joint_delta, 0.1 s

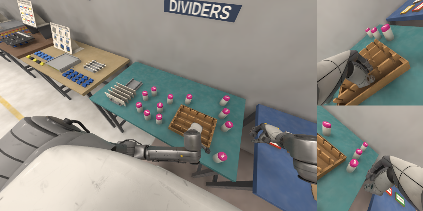R joints 76 85 -124 128 3 -42 112, 513 -359 171, 0 0 -100, 100 0 0, 16, tips 16 35 134, 26 67 135, 7 67 135, -11 44 71. L joints 13 4 -64 104 -24 -84 59, 455 -78 56, 9 1 -100, -98 15 -9, 5, tips 17 -43 133, 26 -65 136, 6 -64 135, -11 -43 71. Torso joints 905. Base. Camera 122 27 735, 54 24 -80, 41 -91 0

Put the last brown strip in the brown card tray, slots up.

R500500500500500500500501t500500500i500500500m500500500r499500500 L500499500502500497498509t499508500i500496499m500495500r500500499 B500500500
